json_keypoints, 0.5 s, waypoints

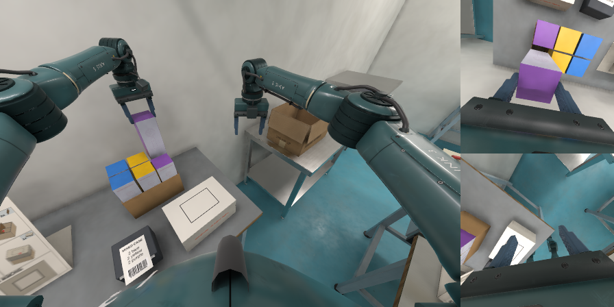R 609 -71 318, 0 0 -100, 1 -100 0, 82. L 637 330 363, 0 2 -100, -65 76 2, 69. Base. Head 0 42. Camera 113 -1 647, 74 0 -67, 0 -100 0
{"right": {"points": [609.5, -71.1, 437.9, 608.8, -19.9, 318.1, 609.7, -121.5, 317.8]}, "left": {"points": [636.7, 327.4, 483.3, 607.8, 363.8, 364.1, 665.2, 296.2, 362.6]}, "base": [0.0, 0.0, 0.000], "head": [0.000, 0.731]}

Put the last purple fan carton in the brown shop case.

{"right": {"points": [609.2, -70.8, 438.2, 608.5, -19.6, 318.3, 609.4, -121.2, 318.0]}, "left": {"points": [635.9, 329.7, 458.1, 607.9, 363.9, 338.6, 663.2, 298.5, 337.6]}, "base": [0.0, 0.2, 0.000], "head": [0.002, 0.731]}
